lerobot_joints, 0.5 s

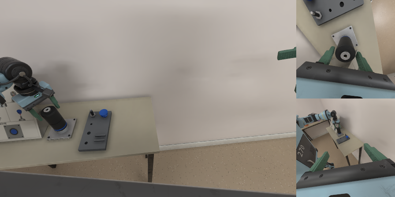R joints 62 87 -34 116 -35 62 -52, 365 -284 434, 24 88 -41, 97 -24 4, 110. L joints 65 68 -59 96 -101 91 -93, 431 452 143, 0 0 -100, -89 46 0, 67. Torso joints 515. Base. Head 4 46. Camera 96 6 601, 69 5 -72, 7 -100 0
{"right_j1.pos": 61.9, "right_j2.pos": 87.2, "right_j3.pos": -33.7, "right_j4.pos": 116.1, "right_j5.pos": -34.7, "right_j6.pos": 61.8, "right_j7.pos": -52.4, "right_grip.pos": 100, "left_j1.pos": 65.4, "left_j2.pos": 68.2, "left_j3.pos": -58.9, "left_j4.pos": 95.7, "left_j5.pos": -101.5, "left_j6.pos": 91.5, "left_j7.pos": -92.9, "left_grip.pos": 61, "t1.pos": 514.7, "forward.pos": 0.0, "left.pos": 0.0, "turn_left.pos": 0.0, "pan.pos": 4.0, "tilt.pos": 46.0}

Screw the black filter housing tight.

{"right_j1.pos": 61.8, "right_j2.pos": 87.1, "right_j3.pos": -33.9, "right_j4.pos": 116.0, "right_j5.pos": -34.8, "right_j6.pos": 61.8, "right_j7.pos": -52.5, "right_grip.pos": 100, "left_j1.pos": 64.4, "left_j2.pos": 68.0, "left_j3.pos": -58.0, "left_j4.pos": 95.7, "left_j5.pos": -101.7, "left_j6.pos": 91.6, "left_j7.pos": -30.4, "left_grip.pos": 61, "t1.pos": 515.4, "forward.pos": -0.2, "left.pos": 0.2, "turn_left.pos": 0.0, "pan.pos": 4.0, "tilt.pos": 46.0}
